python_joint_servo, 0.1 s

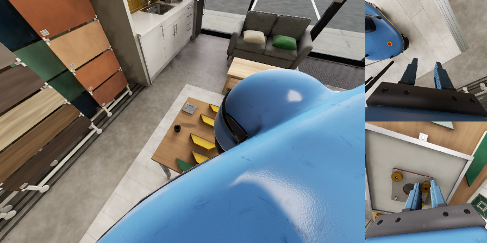R joints 100 27 75 0 -102 -149, -9 -722 102, 0 0 -100, -76 65 0, 24. L joints 88 -6 105 0 -99 -110, 90 532 31, 0 0 -100, 38 93 0, 40. Torso joints 758. Base. Camera 83 -46 854, 41 -36 -84, -66 -75 0
right.servo_j([1.745, 0.466, 1.306, 0.001, -1.775, -2.605])
right.gripper.move(0.024)
left.servo_j([1.538, -0.111, 1.839, -0.001, -1.726, -1.926])
left.gripper.move(0.040)
torso.move(0.758)
base.move(0.000, 0.000, 0.000)

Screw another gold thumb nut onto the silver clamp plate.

right.servo_j([1.743, 0.459, 1.292, -0.004, -1.747, -2.603])
right.gripper.move(0.000)
